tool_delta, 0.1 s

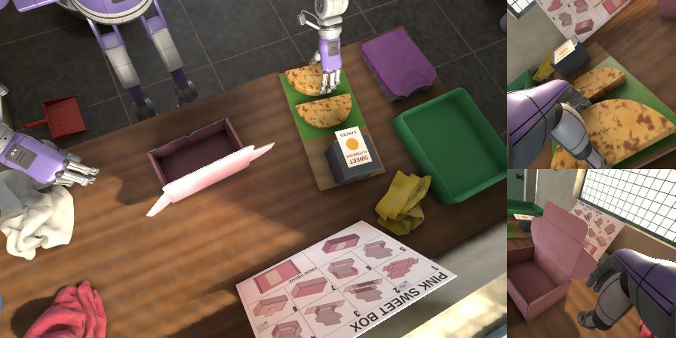R -321 624 174, 29 95 11, 78 -17 -60, 40, tips 15 19 124, 23 74 125, 6 74 125, -10 40 66. L 283 800 548, 0 100 0, -30 0 95, 93, tips 15 10 124, 21 -98 125, 4 -98 125, -13 -96 121. Base. Camera 843, 8 96 27, 100 -8 0

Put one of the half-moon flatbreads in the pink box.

R500500500500500500501t500500500i500501500m500500500r500500500 L501499479500500500485t500479504i499512501m500507500r501503501 B500500500
